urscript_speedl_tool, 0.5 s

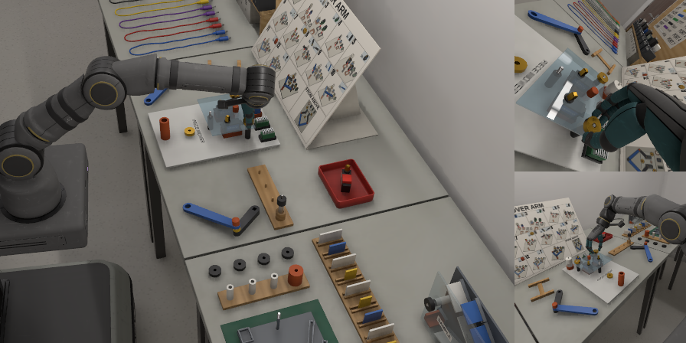R 19 1068 1245, 0 100 0, -6 0 100, 21, tips 13 19 104, 18 54 105, 3 52 106. Camera 1134, 3 71 71, 100 -4 0

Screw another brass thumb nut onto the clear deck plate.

speedl(in_tool([0.000, 0.000, 0.000, 0.00, 0.00, 0.00]), a=5)
rq_move(244)
set_thumb([0.002, 0.022, -0.005])
set_index([0.000, -0.012, -0.004])
set_middle([0.002, -0.005, -0.004])
